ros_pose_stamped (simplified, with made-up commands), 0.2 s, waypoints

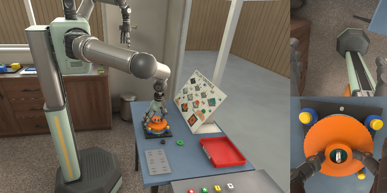R 461 -311 73, -1 -1 -100, -100 1 1, 41, tips 0 -30 144, 23 84 143, 0 29 146, -23 79 145. L 421 269 415, 0 0 -100, 0 -100 0, 126, tips 0 76 145, 23 -74 147, 0 -74 147, -23 -74 147. Base. Camera 91 -1064 696, 31 82 -48, 94 -34 4
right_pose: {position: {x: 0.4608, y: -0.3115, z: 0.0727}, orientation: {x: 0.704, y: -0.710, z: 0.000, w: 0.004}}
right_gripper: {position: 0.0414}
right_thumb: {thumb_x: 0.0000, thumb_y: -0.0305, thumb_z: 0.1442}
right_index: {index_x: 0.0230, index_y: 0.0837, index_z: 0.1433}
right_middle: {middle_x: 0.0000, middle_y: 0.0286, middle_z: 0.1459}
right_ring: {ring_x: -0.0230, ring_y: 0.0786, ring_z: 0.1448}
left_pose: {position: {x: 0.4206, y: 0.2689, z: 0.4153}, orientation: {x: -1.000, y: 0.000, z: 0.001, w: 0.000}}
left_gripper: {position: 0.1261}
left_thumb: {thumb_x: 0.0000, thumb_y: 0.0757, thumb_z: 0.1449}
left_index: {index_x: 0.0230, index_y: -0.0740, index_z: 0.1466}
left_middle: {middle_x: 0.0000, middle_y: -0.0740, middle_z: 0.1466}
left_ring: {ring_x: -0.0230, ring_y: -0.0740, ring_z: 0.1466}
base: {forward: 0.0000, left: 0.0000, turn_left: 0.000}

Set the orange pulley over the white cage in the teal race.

right_pose: {position: {x: 0.4606, y: -0.3114, z: 0.0678}, orientation: {x: 0.705, y: -0.710, z: 0.001, w: 0.004}}
right_gripper: {position: 0.0268}
right_thumb: {thumb_x: 0.0000, thumb_y: -0.0110, thumb_z: 0.1384}
right_index: {index_x: 0.0230, index_y: 0.0885, index_z: 0.1396}
right_middle: {middle_x: 0.0000, middle_y: -0.0002, middle_z: 0.1360}
right_ring: {ring_x: -0.0230, ring_y: 0.0789, ring_z: 0.1448}
left_pose: {position: {x: 0.4204, y: 0.2691, z: 0.4153}, orientation: {x: -1.000, y: 0.000, z: 0.001, w: 0.000}}
base: {forward: -0.0002, left: 0.0001, turn_left: 0.000}
